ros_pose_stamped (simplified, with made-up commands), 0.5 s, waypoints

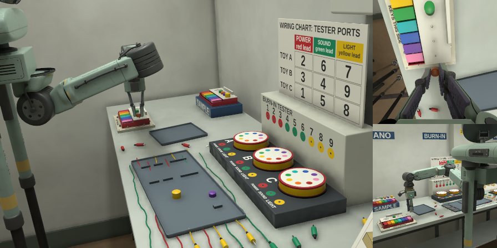R 556 308 79, -1 -1 -100, 99 -13 -1, 18. Base. Camera 420 -1267 522, 20 93 -31, 97 -24 -9
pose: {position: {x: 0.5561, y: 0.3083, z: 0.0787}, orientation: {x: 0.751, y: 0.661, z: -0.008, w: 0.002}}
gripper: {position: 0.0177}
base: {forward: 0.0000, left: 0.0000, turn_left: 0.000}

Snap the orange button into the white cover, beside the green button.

pose: {position: {x: 0.5608, y: 0.4035, z: 0.0777}, orientation: {x: 0.706, y: 0.708, z: 0.000, w: -0.001}}
gripper: {position: 0.0101}
